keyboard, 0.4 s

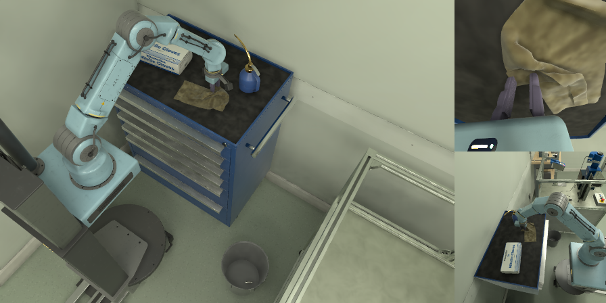R -30 1119 1010, 0 100 0, -58 0 -82, 24. Base. Camera 2095, 2 85 53, 100 -2 0

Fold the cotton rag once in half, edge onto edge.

> f1 x10
